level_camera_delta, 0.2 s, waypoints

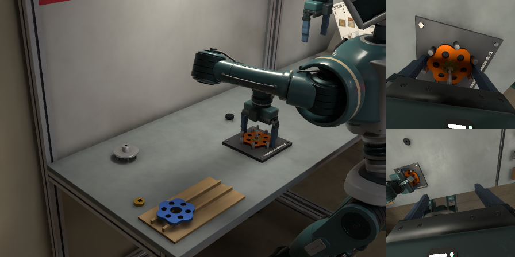R 432 486 1647, 1 100 0, 70 0 72, 110. L 242 793 1460, -1 100 -1, 72 0 -69, 110. Base. Camera 818, 1 46 89, 100 -3 0

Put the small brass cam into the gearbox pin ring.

L500480500 B500500500
